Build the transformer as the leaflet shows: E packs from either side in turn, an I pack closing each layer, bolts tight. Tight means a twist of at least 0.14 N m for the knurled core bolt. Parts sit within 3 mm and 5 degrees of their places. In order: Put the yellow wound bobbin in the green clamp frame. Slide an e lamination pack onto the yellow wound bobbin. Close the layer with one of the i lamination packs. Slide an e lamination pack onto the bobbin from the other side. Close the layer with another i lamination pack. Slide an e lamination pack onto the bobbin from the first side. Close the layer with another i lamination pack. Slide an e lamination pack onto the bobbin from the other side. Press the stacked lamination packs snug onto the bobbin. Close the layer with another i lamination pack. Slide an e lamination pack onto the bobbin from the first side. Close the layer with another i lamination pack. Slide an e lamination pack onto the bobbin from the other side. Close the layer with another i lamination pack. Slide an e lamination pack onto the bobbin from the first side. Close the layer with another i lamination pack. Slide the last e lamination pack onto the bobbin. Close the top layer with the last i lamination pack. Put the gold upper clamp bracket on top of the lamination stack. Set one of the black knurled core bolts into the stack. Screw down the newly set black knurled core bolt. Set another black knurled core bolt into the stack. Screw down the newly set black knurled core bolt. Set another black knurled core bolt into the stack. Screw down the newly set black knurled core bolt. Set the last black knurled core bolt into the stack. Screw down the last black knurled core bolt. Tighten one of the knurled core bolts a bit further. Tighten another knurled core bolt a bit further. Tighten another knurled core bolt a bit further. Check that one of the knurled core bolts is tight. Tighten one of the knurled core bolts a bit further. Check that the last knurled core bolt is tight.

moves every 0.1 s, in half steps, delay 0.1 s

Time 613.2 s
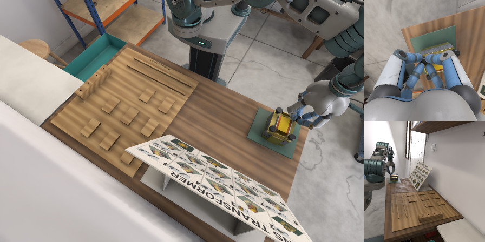C565 R603629316500600500400500499022t500479657i519500657m500520657r487500653e550552364

R501504502i501500500r487500505
R500492500i498500500r499500501
R500486500r504500499
R500488500
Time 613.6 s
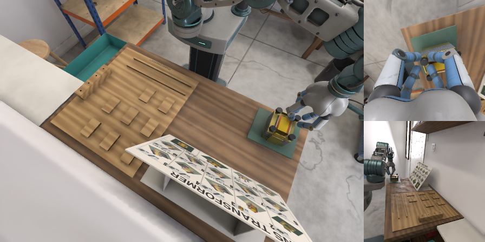C565 R603630316500600500400500499026t500477657i524500658m500523657r472500659e551552364

hold
R500498500r502500499
hold
hold
R500494500
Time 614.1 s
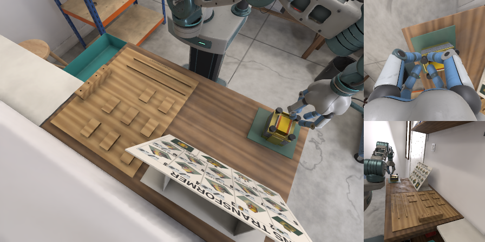C565 R603628316499600500400499499026t500477657i523500658m500523657r477500657e551551364

R500484500
R498472501500488500500
R497462503502474499500
R494464502502454499500
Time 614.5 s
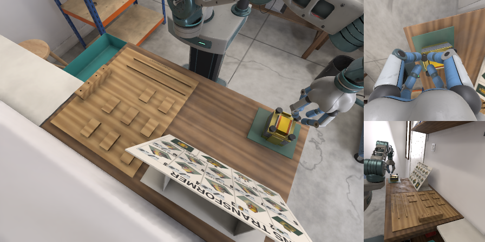C565 R603624316500600500400500492026t500477657i523500658m500523657r477500657e550550365

R493474503500432500500
R491484505500418500500
R492494506500414500500
R491500505500412500500e490506503
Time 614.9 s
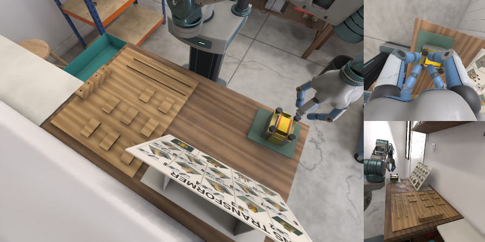C565 R601619317500600500417500444026t500477657i523500658m500523657r477500657e548548366

R491500505500410500500
R491500505500410500500
R491502505500412500500
R491502505500412500500
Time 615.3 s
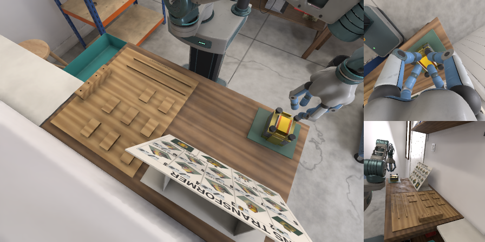C565 R599619318500600500478500402026t500477657i523500658m500523657r477500657e546548367

R491498505500412500500
R491496505500410500500
R491498505501410502500e493504503
R491498505501410502500e493506503
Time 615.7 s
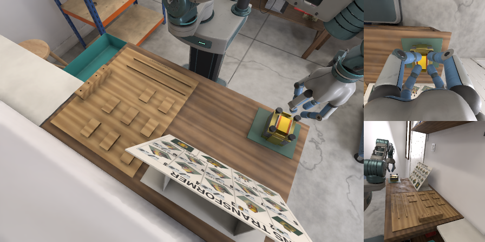C565 R597618319500600500536500407026t500477657i523500658m500523657r477500657e544547367

R491498505500412500500
R492498506500412500500
R492500506500410500500
R491502505500410500500
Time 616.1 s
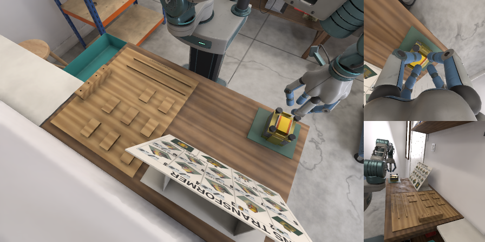C565 R596618320500600500586500449026t500477657i523500658m500523657r477500657e542547368

R491502505500412500500
R491500505500412500500
R491500505500410500500
R491502505500410500500e489504506
